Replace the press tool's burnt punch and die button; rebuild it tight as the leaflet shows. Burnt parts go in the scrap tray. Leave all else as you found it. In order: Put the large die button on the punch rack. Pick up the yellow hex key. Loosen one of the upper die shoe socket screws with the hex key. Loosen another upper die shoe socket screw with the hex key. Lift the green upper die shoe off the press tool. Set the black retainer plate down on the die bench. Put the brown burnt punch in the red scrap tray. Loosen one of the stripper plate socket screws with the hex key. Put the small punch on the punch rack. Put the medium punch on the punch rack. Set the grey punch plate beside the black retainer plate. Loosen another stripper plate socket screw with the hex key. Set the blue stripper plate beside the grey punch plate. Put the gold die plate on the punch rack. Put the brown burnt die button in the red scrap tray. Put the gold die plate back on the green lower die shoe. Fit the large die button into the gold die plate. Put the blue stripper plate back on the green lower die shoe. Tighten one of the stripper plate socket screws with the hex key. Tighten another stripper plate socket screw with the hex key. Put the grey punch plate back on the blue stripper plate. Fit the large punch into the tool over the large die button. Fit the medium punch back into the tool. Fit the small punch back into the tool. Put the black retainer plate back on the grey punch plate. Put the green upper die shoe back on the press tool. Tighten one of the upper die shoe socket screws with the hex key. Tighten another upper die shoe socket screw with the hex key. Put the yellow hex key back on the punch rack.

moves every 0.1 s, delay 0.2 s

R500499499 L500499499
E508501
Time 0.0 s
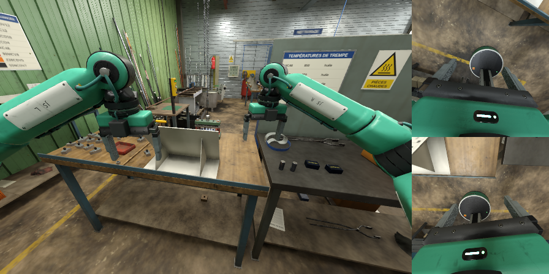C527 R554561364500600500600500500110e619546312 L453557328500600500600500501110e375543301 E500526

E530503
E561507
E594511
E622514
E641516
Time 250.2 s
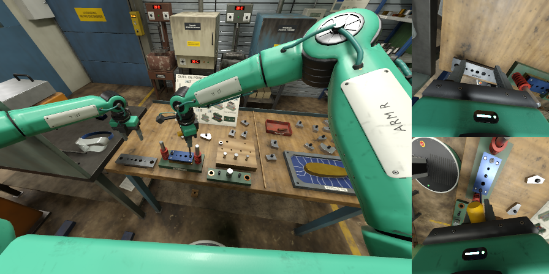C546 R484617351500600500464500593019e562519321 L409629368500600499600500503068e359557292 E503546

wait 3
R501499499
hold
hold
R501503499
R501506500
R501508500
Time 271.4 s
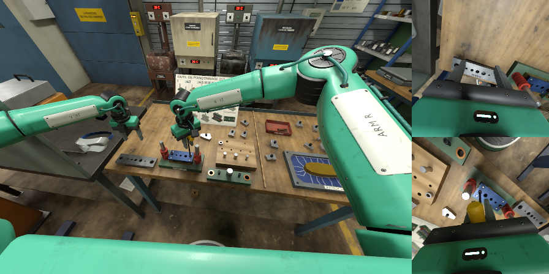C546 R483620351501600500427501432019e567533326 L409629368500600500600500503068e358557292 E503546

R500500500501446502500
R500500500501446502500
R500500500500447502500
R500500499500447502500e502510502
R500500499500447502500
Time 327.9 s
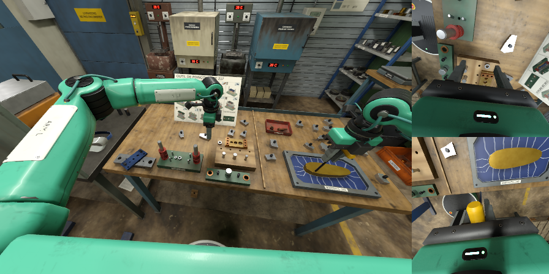C546 R609602319500600500600500493019e663552243 L508616369500600499515501599068e423550333 E503546

L544519507
L544519507
L542519506501500500505
L531521504
L518522502
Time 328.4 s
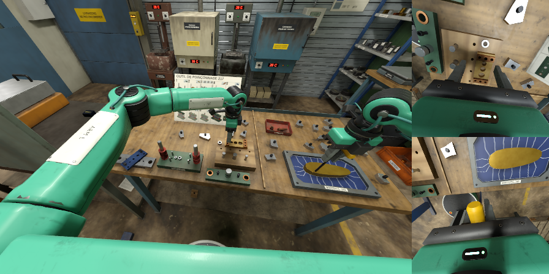C546 R609602319500600500600500493019e663552243 L532627373500600499515501599068e448558335 E503546

L506514501501500499497
hold
hold
hold
hold
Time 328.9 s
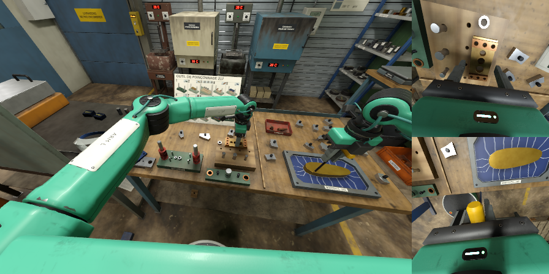C546 R609602319500600500600500493019e663552243 L541635375500600500515500599070e459564333 E503546

hold
hold
hold
L499499499
hold
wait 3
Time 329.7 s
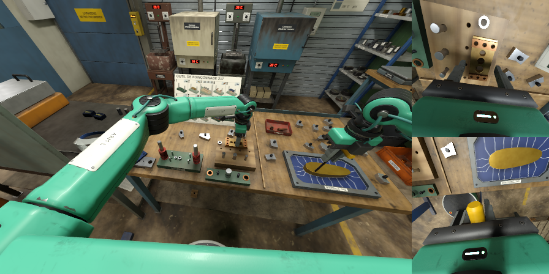C546 R609602319500600500600500493019e663552243 L541635375500600500515500599070e459564333 E503546

hold
L498499499
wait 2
L498498499
hold
L499501499
L499511499
L499520500
L498518500
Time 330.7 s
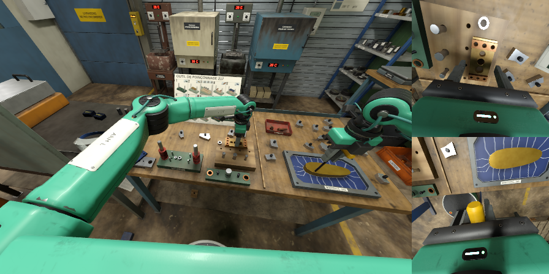C546 R609602319500600500600500493019e663552243 L541636375500600500515500599070e459564333 E503546

L499510499
hold
hold
L499499499500500500460
L499499499499500500460
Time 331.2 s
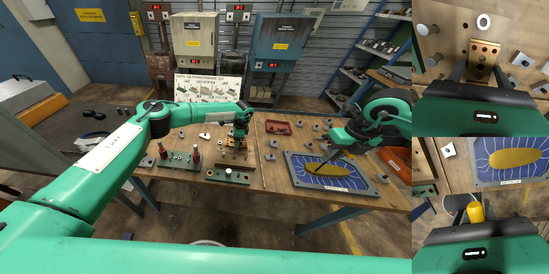C546 R609602319500600500600500493019e663552243 L541643375500600500515500599070e460568333 E503546

L499499499499500500460
L499499499500500500490
L499498499500500499490
L499496499500500500490
L499492499
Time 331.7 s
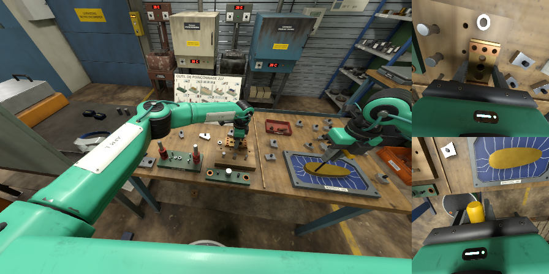C546 R609602319500600500600500493019e663552243 L541643375500600500515500599056e461568333 E503546

L499481499
L499473499
L498477499
hold
hold
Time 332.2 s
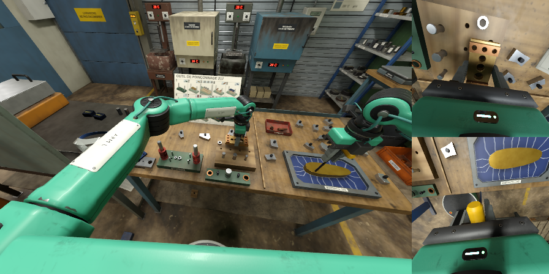C546 R609602319500600500600500493019e663552243 L541636375500600500515501599056e460565333 E503546

L499497499
L497494498
L486481494
L472468491e468478506
L460465488
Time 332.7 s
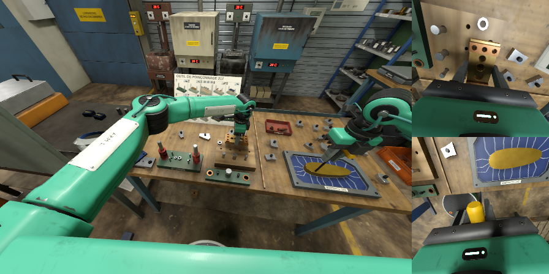C546 R609602319500600500600500493019e663552243 L540635374499600499515501599056e459564333 E503546

L454471485
L452474485
L452474485
L452474485
L452475484
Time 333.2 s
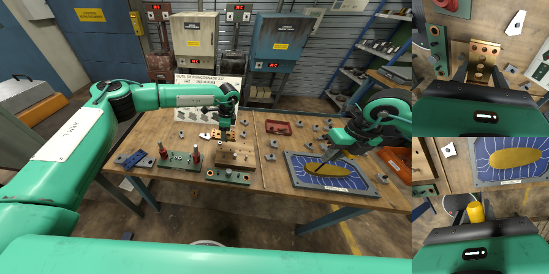C546 R609602319500600500600500493019e663552243 L519620368500600500515500599056e436553335 E503546

L451476484
L451479484
L449485485e454491484
L448492484e452495481
L447496483e454498479
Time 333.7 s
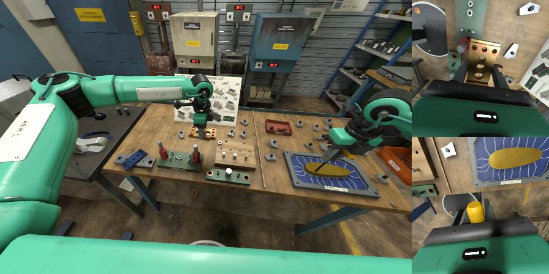C546 R609602319500600500600500493019e663552243 L494609360500600500515500599056e410547330 E503546

L449499484e457502478
L459513487e466510482
L472530490e477515488
L485543494e490522496
L494547497e499523501
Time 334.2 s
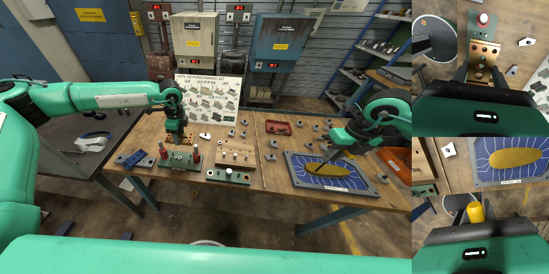C546 R610602319500600501600500493019e664552243 L471613353500600500514500599056e386547319 E503546

L498542498e503522503
L499532498e503517503
L499515498e501508501
Le501502501
hold
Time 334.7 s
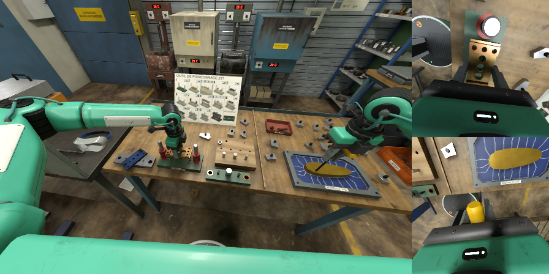C546 R610602319500600500600500493019e664552243 L468635352500600499515501599056e384558318 E503546

hold
hold
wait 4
L500501498
L500506498
L499508498
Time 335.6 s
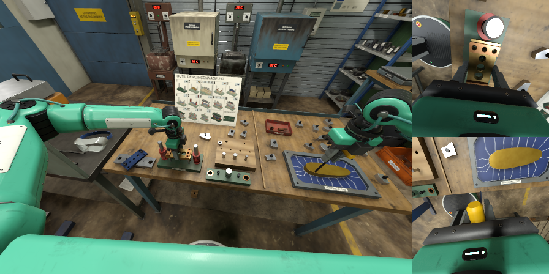C546 R610602319500600500600500493019e664552243 L468636352500600499515501599056e384558319 E503546

L499506499
L499503499
hold
hold
hold
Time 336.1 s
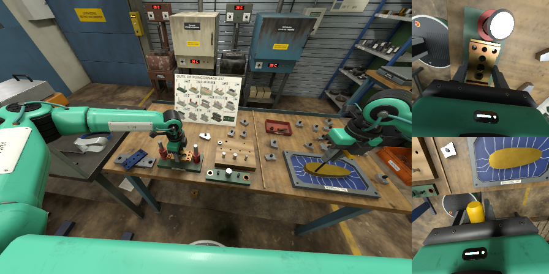C546 R610602319500600500600500493019e664552243 L468640351500600499515501599056e385561319 E503546

L499501499
L499506499
L499509499
L499509499
L499507499
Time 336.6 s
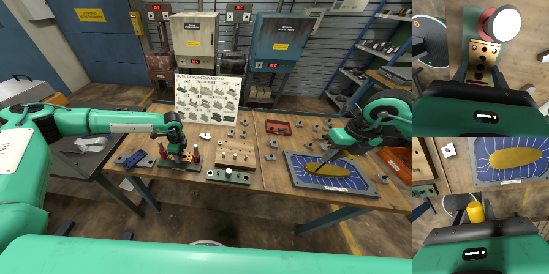C546 R610602319500600500600500493019e664552243 L468643351500600499514501599056e385562319 E503546

L499504499
L499501499
hold
hold
L499502499500500500514
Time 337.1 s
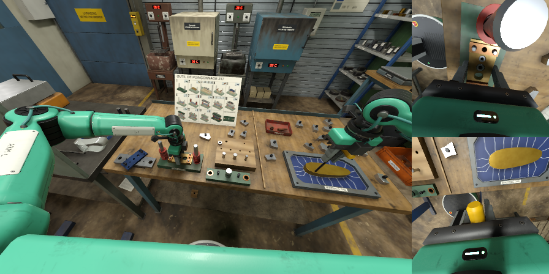C546 R610602319500600500600500493019e664552243 L468646352500600500514501599056e386564320 E503546

L499502499500500500512
hold
hold
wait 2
L499493499
L500485500500500499503e499491500
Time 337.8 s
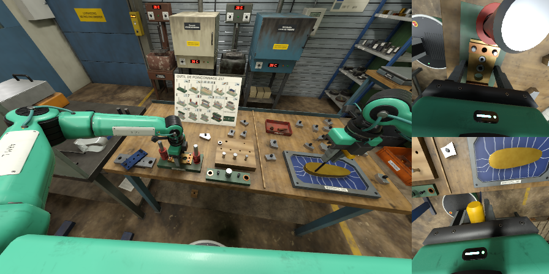C546 R610602319500600500600500493019e664552243 L468647352500600499514501599068e386564319 E503546

L505470502e504483503
L511458505501500500492
L518452507
L521454509500500500494
L523455510
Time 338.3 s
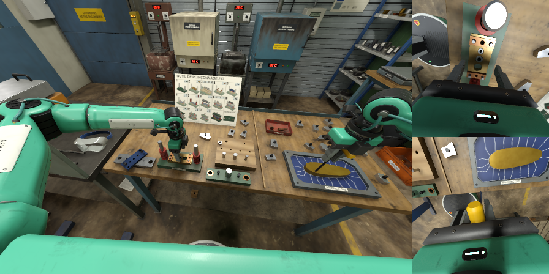C546 R610602319500600500600500493019e664552243 L471635353500600500514500599062e387558320 E503546

L526458511500500500492
L534470514
L541485517500500500493
L544502519e548501518
L544513519
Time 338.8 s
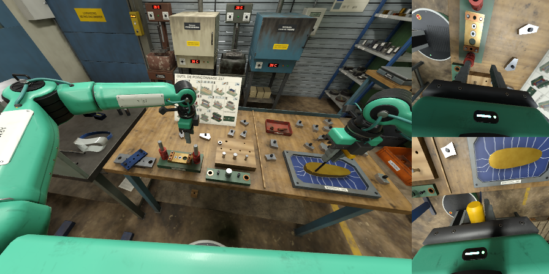C546 R610602319500600500600500493019e664552243 L485613359500600500514500599048e399548326 E503546

L541522517
L538528516
L536531515
L535532515501500499503
L526531511
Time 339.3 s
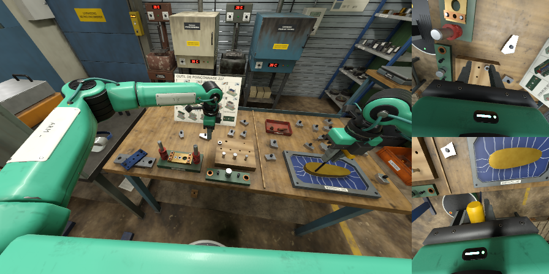C546 R609602319500600500600500493019e663552243 L507621369500600499514501599041e423553334 E503546

L515528506501500499497
L505517502
hold
hold
L499499499500500500500
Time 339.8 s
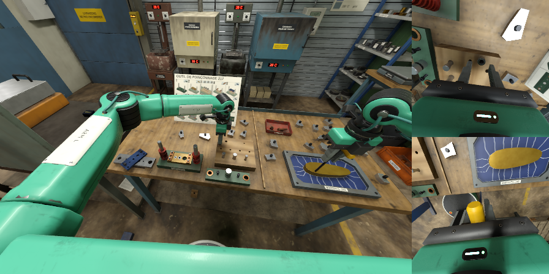C546 R609602319500600500600500493019e663552243 L519635375500600500514500599040e437562335 E503546

hold
hold
hold
hold
hold
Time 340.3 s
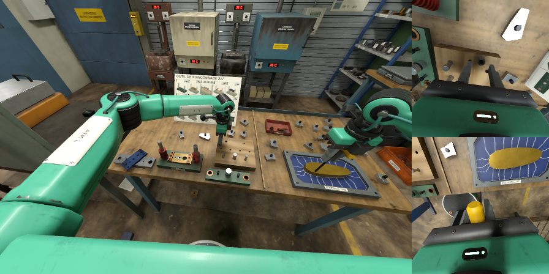C546 R609602319500600500600500493019e663552243 L519636375500600500514500599040e437562335 E503546

L498510500
L497519501500499500500
L497517501
L498508500
hold
hold
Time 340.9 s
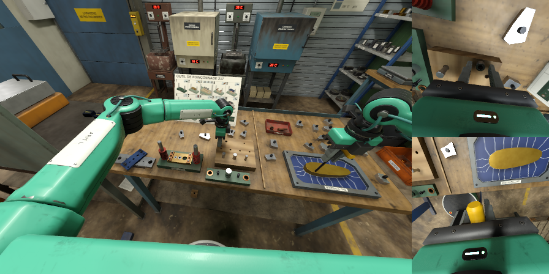C546 R609602319500600500600500493019e663552243 L519642375500600500513500599040e438565335 E503546

L499499499500500500460
hold
hold
hold
L499498499
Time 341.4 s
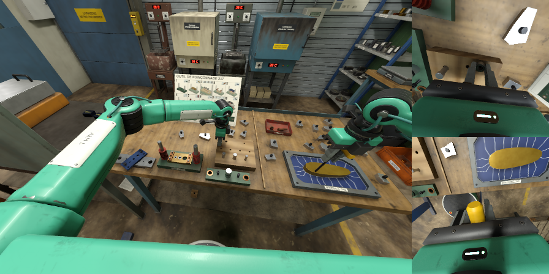C546 R609602319500600500600500493019e663552243 L519642375500600499513501599020e438566335 E503546

L499496499
L499492499
L499483499
L499477499
L499482499
hold
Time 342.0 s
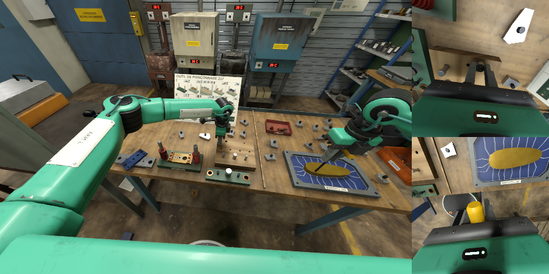C546 R609602319500600500600500493019e663552243 L519639375500600500513500599020e437564335 E503546

hold
hold
hold
L486483492
L472467485
L461463480
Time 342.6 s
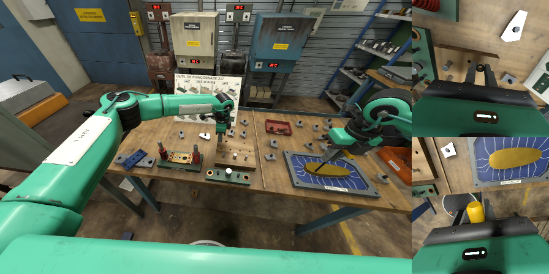C546 R609602319500600500600500493019e663552243 L519635375500600499513500599020e437562335 E503546

L456469477500500500500e454477492
L454471476e453478489
L454472476e455483487
L454475475
L454482475
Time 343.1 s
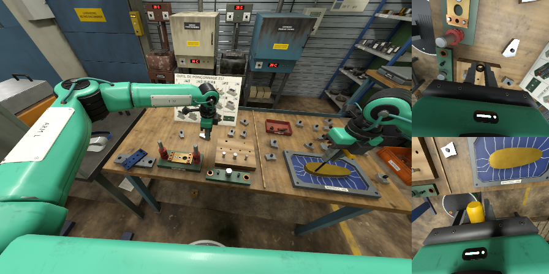C546 R609602319500600500600500493019e663552243 L500619365501600501513499599020e414550332 E503546

L459504478
L466528482499501501500
L474545486
L481549490500500500500
L488545492
